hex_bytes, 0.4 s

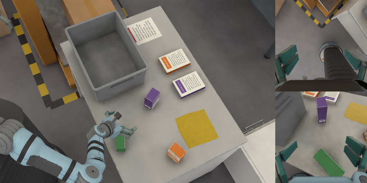R -32 1402 494, 46 73 51, 74 1 -68, 120. L -633 1254 922, 0 100 0, 95 0 -32, 120. Camera 2281, 2 91 42, 100 -2 0

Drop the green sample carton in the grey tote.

727843880A8191C5DB000800801800800800800001
